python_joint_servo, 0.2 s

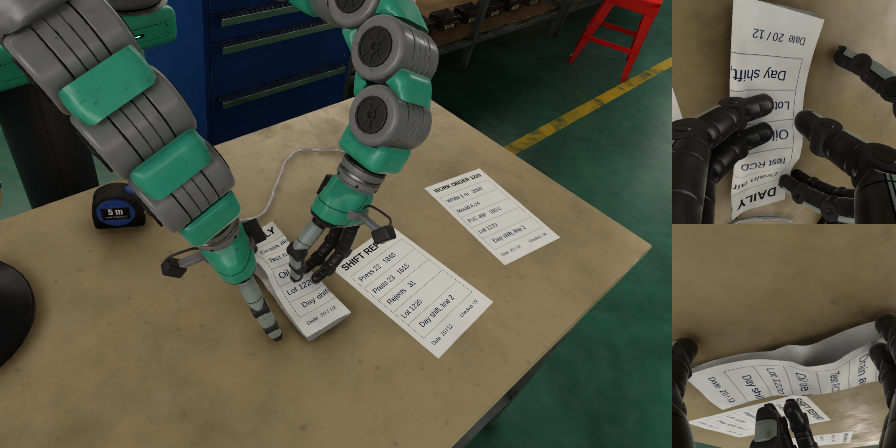R joints 21 21 -19 12 42 19 -161, 783 -56 20, 13 36 -92, -90 43 4, 126, tips 0 -73 146, 12 72 147, -12 72 147. L joints 1 27 -4 2 27 30 91, 821 -2 50, -5 -43 -90, -10 -90 43, 15, tips 0 16 146, 12 -15 146, -12 -15 146. Camera 1099 -372 602, -39 60 -70, 74 66 14
right.servo_j([0.363, 0.360, -0.325, 0.213, 0.741, 0.337, -2.806])
right.gripper.move(0.126)
right.move_thumb(0.000, -0.073, 0.146)
right.move_index(0.012, 0.072, 0.147)
right.move_middle(-0.012, 0.072, 0.147)
left.servo_j([0.019, 0.478, -0.071, 0.028, 0.467, 0.531, 1.594])
left.gripper.move(0.015)
left.move_thumb(0.000, 0.016, 0.146)
left.move_index(0.012, -0.015, 0.146)
left.move_middle(-0.012, -0.015, 0.146)

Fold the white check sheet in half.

left.servo_j([0.031, 0.468, -0.078, 0.044, 0.480, 0.524, 1.557])
left.move_index(0.012, -0.016, 0.147)
left.move_middle(-0.012, -0.016, 0.147)
